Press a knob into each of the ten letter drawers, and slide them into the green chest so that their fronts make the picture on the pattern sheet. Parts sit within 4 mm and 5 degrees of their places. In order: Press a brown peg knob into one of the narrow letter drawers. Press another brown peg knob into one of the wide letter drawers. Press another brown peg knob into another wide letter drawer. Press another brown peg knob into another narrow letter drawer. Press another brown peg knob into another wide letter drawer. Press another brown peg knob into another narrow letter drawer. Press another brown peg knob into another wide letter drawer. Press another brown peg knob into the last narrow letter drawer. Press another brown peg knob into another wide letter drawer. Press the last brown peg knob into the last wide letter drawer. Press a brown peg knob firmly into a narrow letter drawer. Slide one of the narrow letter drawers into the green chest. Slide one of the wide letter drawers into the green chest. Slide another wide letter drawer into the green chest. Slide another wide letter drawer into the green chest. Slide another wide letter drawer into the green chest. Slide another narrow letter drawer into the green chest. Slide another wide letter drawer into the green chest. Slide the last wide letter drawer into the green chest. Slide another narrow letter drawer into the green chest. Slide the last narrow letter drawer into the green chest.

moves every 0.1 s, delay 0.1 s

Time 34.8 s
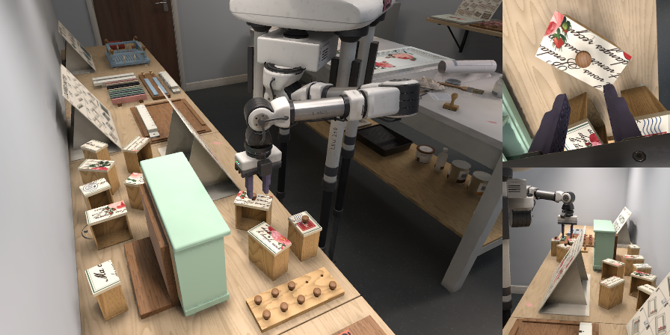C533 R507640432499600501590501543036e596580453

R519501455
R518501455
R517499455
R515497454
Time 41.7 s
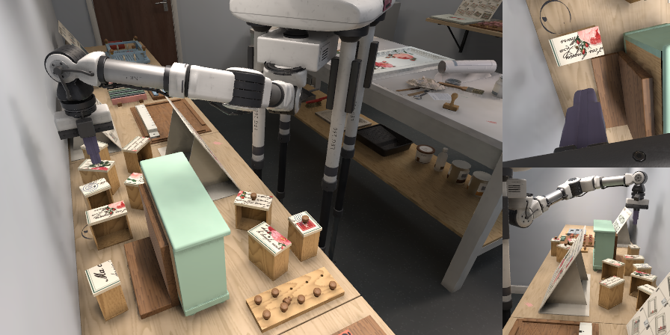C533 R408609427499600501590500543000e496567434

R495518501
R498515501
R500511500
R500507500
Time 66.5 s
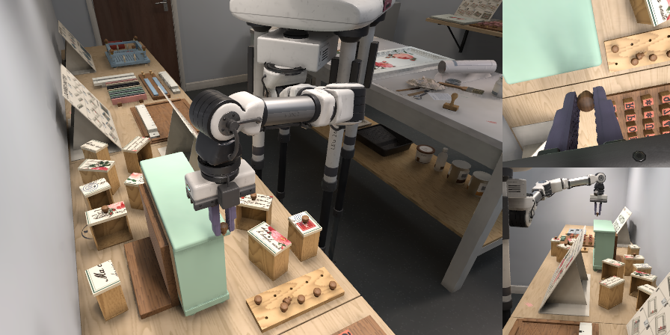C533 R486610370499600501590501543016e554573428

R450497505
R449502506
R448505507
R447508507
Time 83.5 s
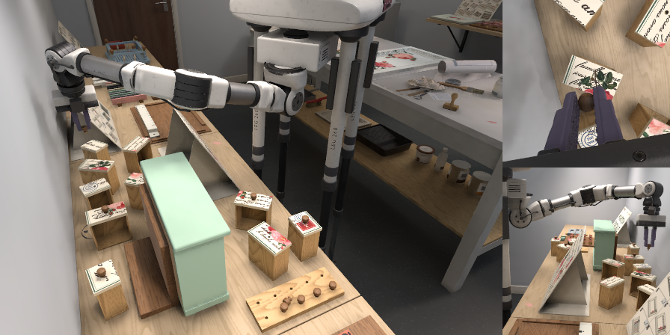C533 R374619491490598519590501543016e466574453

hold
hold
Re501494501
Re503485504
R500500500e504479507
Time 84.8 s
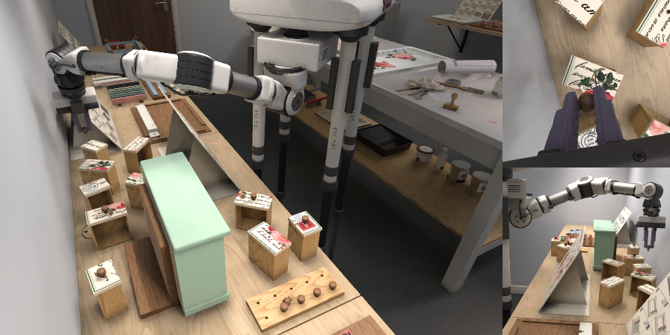C533 R374620491490598519590501543016e467564457

R501521499e498521489
R502529500e498524488
R502533500
R502532500
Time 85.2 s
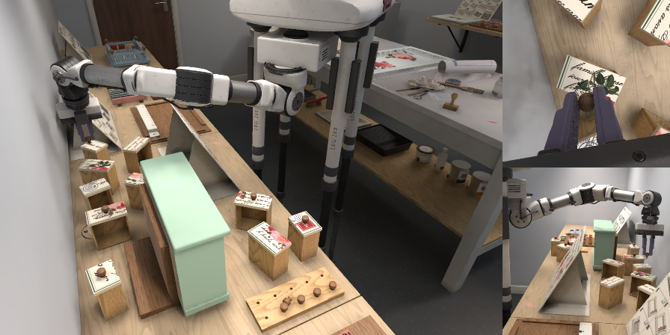C533 R375630491490598519590501543016e467571453

R503529500
R502523501
R501518500
R500511499
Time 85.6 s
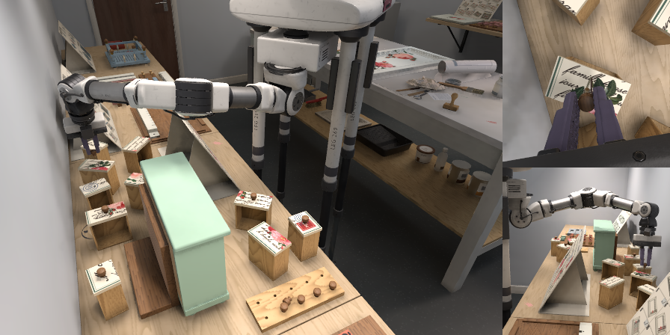C533 R376640491490598519590501543016e467577451

R500506499
R500502499
hold
hold
R499502500
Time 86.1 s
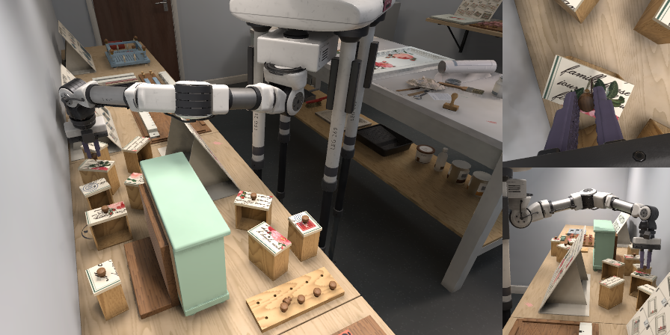C533 R376643490490598519590501543016e467579450

R499505501
R500507501
R500508501
R500506500
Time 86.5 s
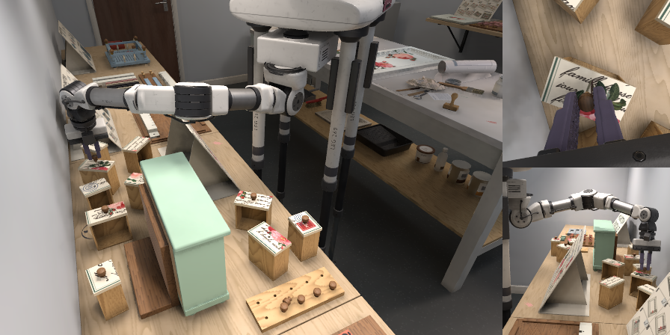C533 R376645491490598519590501543016e466579450

R499504500
hold
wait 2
R500501499
R501501499
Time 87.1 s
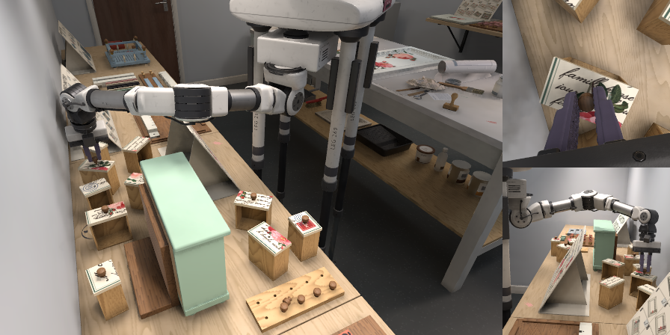C533 R375646491490598519590501543016e466580450

R501502499
R500502500
R500503500
R501505500
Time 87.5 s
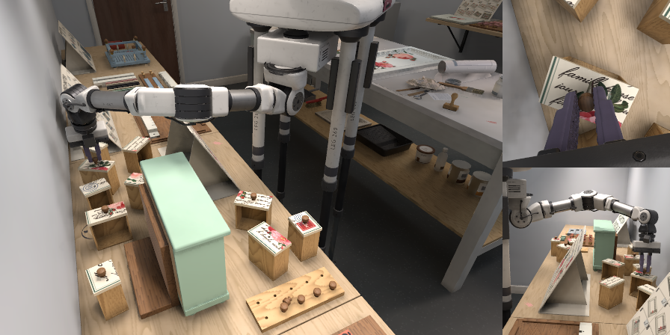C533 R375647490490598519590501543016e466581450

R501505500
R500503499
hold
R500501500
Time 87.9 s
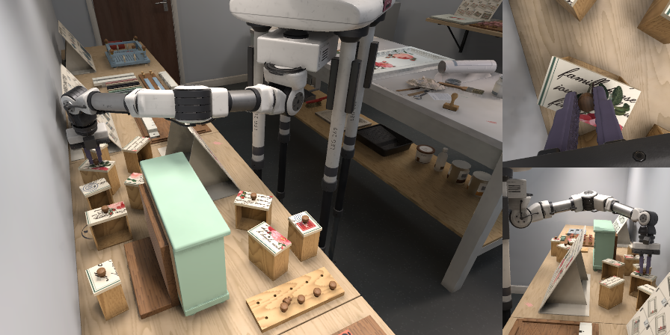C533 R376648490490598519590501543016e466581450

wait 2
R500501500
R500503500
R500504500
R499505499
R499506499
R499507499
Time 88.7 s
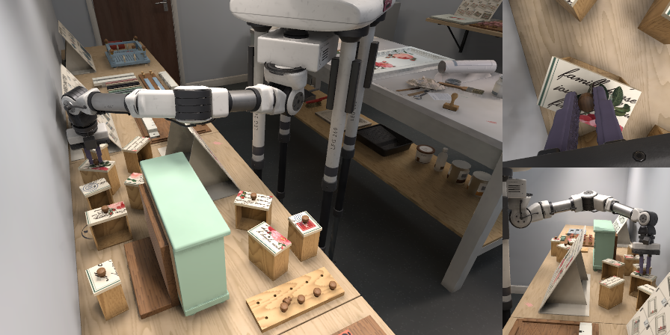C533 R376649490489598519590501543016e466581450

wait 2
R499504499
R499501499
R499499499
R500498499
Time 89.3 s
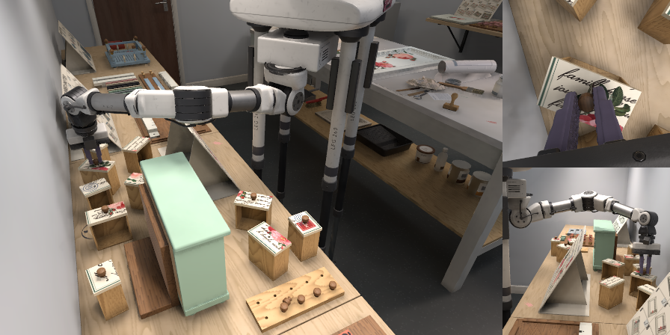C533 R375649490490598519590501543016e466582450

R500497500
hold
R500499500
hold
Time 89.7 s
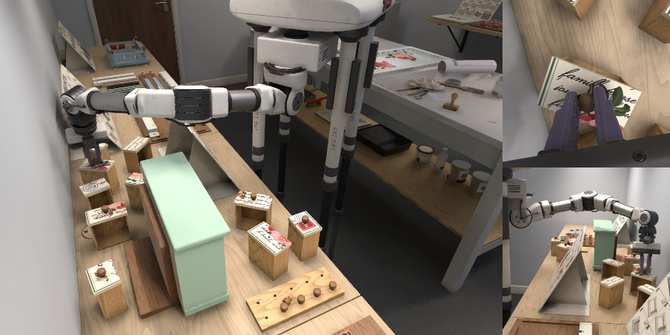C533 R375648490490598519590501543016e466581450

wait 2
R500501500
R500503500500500500520
R500503500
hold
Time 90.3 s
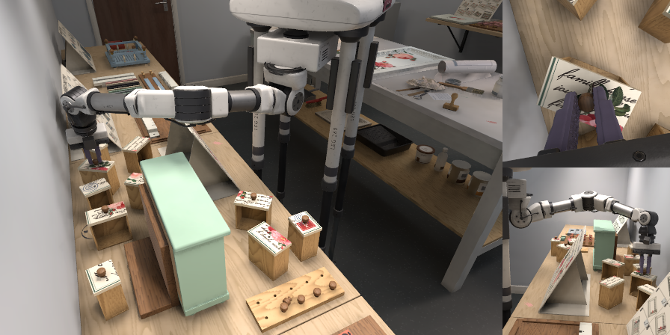C533 R375649490490598519590501543016e466581450

hold
hold
hold
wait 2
R500496500
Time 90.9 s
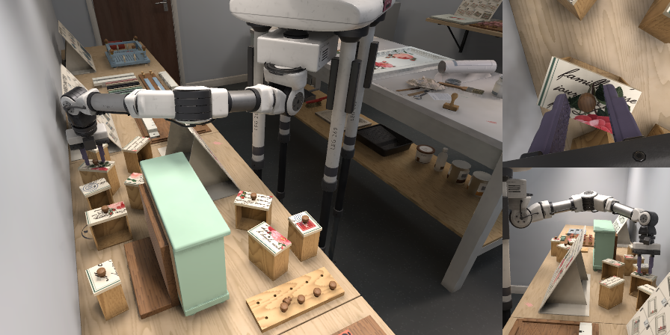C533 R375649490490598519590501543036e466582450

R500490501
R500481500
R501474499
R501464498
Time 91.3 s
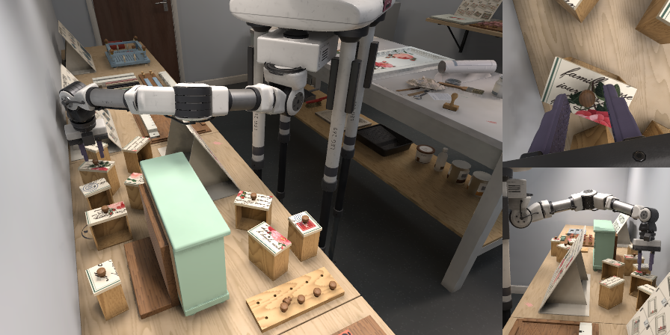C533 R375643490490598519590501543036e466580450

R501456498
R503451497
R506450495e506483502
R512453490e510489496
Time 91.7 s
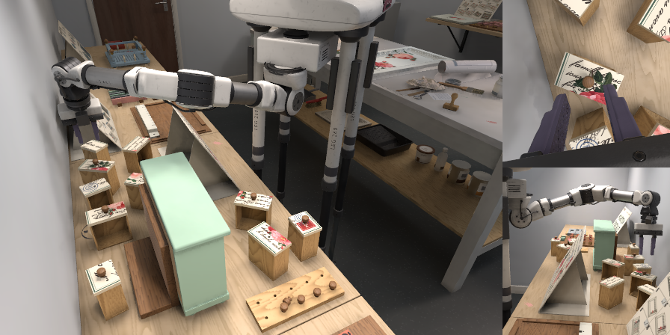C533 R376628489490598519590501543036e468572451

R518459484e513497489
R527470477499500499500
R534481471
R539489467499500499500
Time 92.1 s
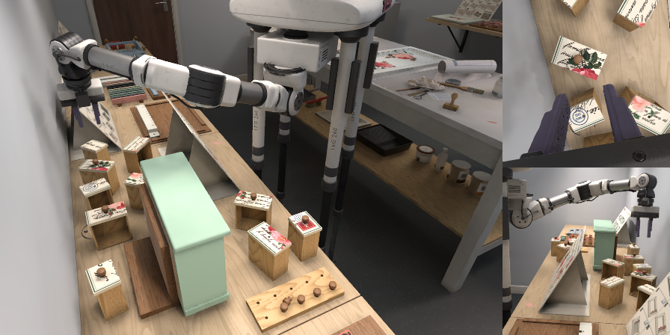C533 R385610481490598518590501543036e474569447

R542493466499500499500
R544495466498500499500
R544496467
R543497467499500499500
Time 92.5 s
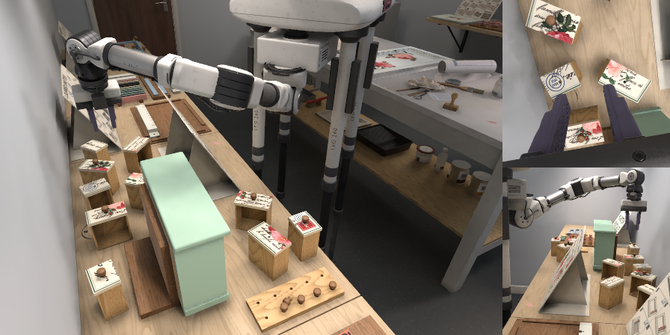C533 R402607467490598516590502543036e491566437

R542497467499500498500
R541497468
R541497470499500499500
R542497468499500499500
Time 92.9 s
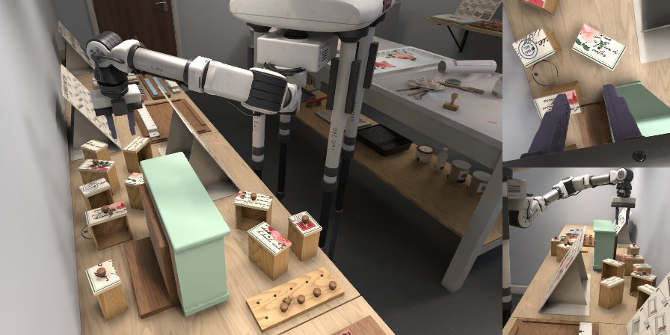C533 R419606454491598515590501543036e509566430

R542497466498500498500
R542496465
R542496466499500499500
R543496466499500499500
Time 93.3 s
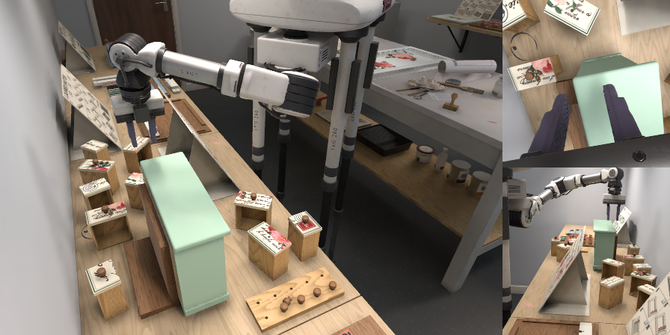C533 R437604440493599513590501543036e526567427

R543498466
R543500467498500499500
R543501468e537500506
R542501469498500499500
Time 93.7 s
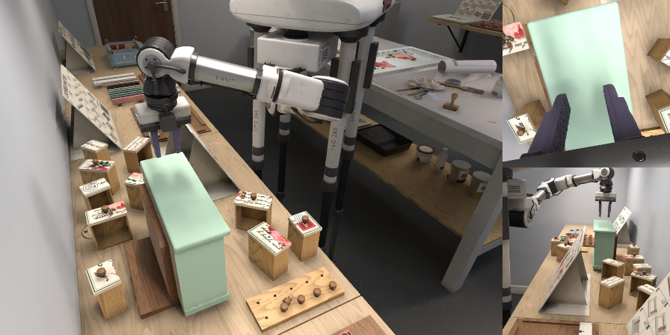C533 R455604426493599511590501543036e543569427

R542502470
R543504472499500498500
R545505472498500498500
R547506474e534506511
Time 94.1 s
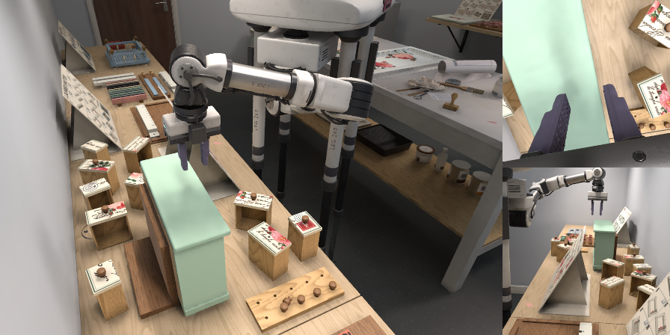C533 R472605414495599509590501543036e557571430

R547507475498500499500
R546508476
R545508477498500499500e529500517
R546508477e528492521
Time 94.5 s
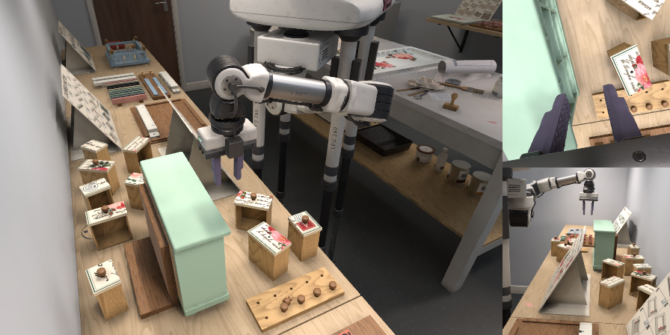C533 R491608403495600507590501543036e571574435

R548507477498500498500
R549509477
R549510476498500499500
R548511476498500499500
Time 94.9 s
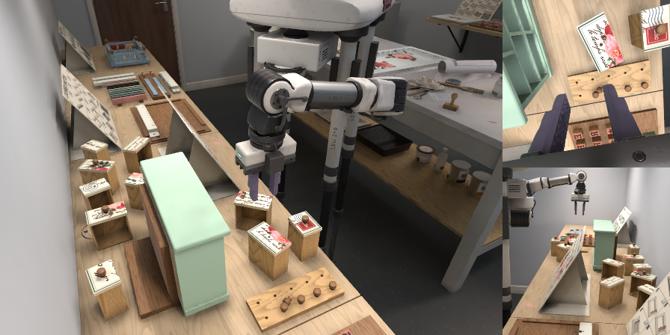C533 R511611394497600505590501543036e582574442

R547513476498500499500
R544519476498500499500
R541527477
R534535482499500499500
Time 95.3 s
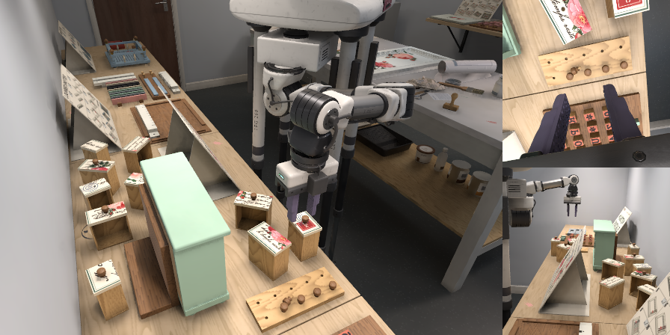C533 R530618384498600502590501543036e590579447

R527543487499500499500
R518547492
R512550495
R506551498
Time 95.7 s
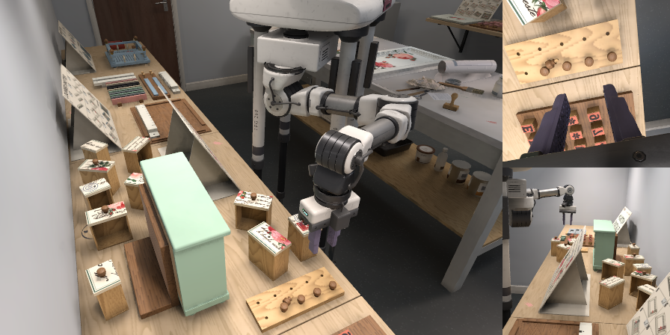C533 R540636379498600502590501543036e595588449

R502552500
R500548501
R498544501499500500500
R498538500
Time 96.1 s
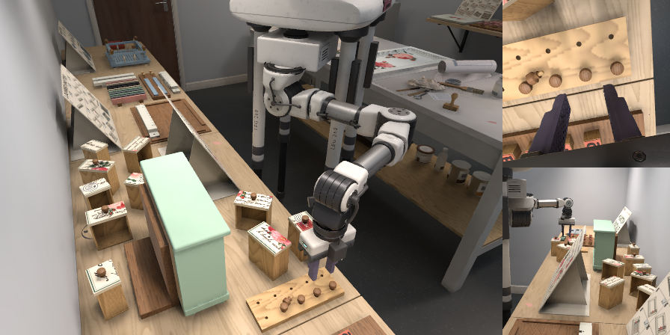C533 R541654378499600501590501543036e596599450

R499534500
R500528501
R501522501
R502514500
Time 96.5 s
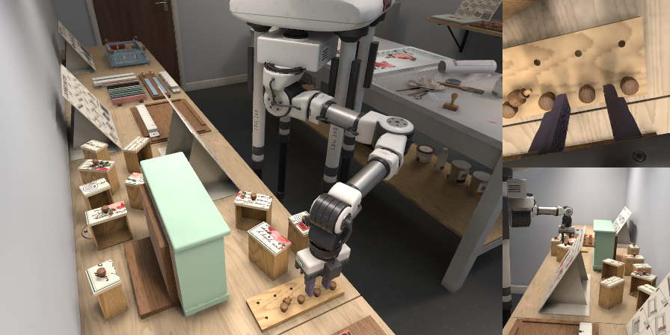C533 R540669379499600501590501543036e597605450

R501508499
hold
hold
hold
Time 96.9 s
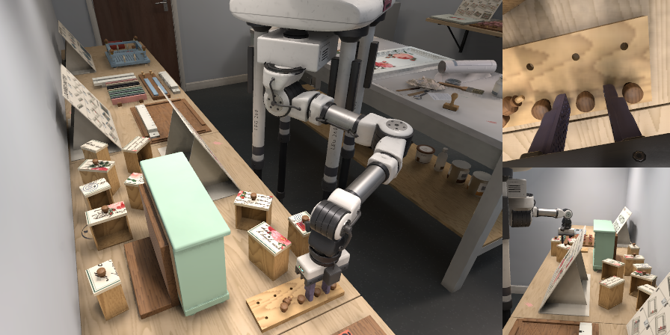C533 R541673379499600501590501543036e597608450

R500500500500500500496
R500499500
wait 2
R500500500500500500468
hold
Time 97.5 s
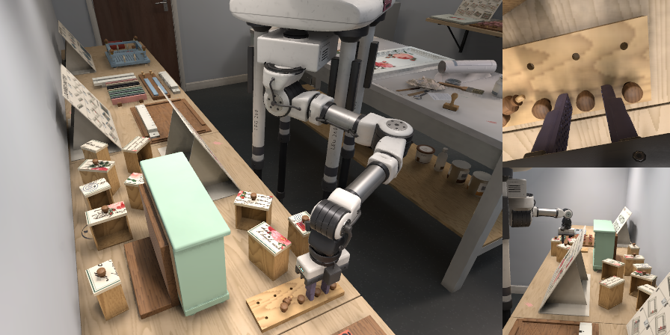C533 R541672379499600501590501543032e597607450

hold
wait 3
R500499500
R499497500
R499496500
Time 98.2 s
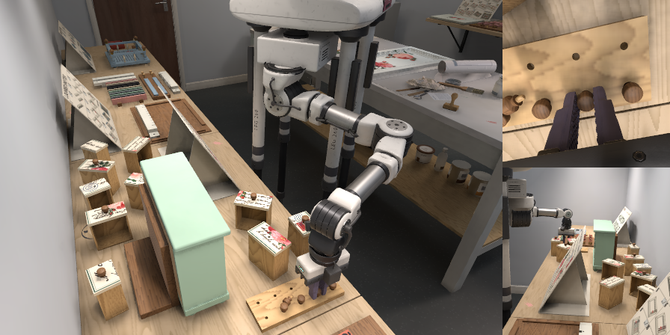C533 R541672379499600501590501543016e597607450

R500496501
R501495501
R501493500
R500492500
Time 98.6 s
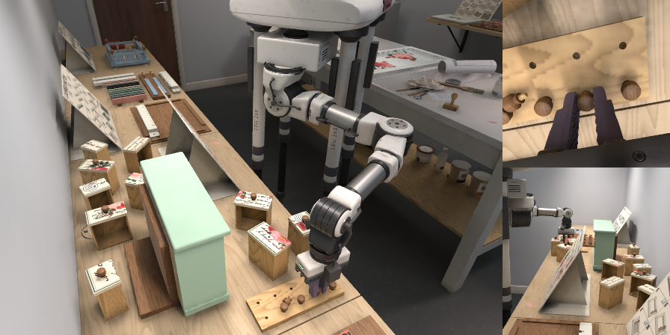C533 R541671379499600500590501543016e597606450

R499491500
R499488501
R499483501
R500476500
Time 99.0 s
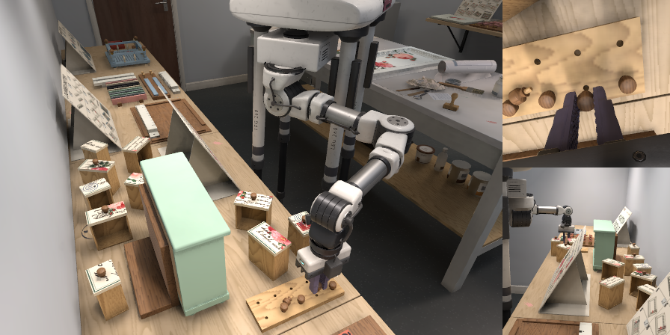C533 R540667379498600501590501543016e597604450

R500469499
R499461499
R497454500
R495451502
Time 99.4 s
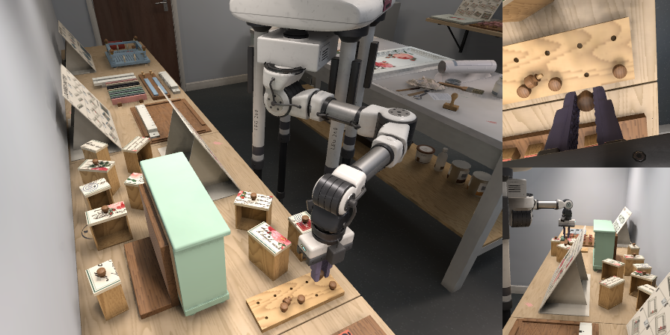C533 R540654379499600500590501543016e597598450

R493451504
R489452507
R485454509
R478458513
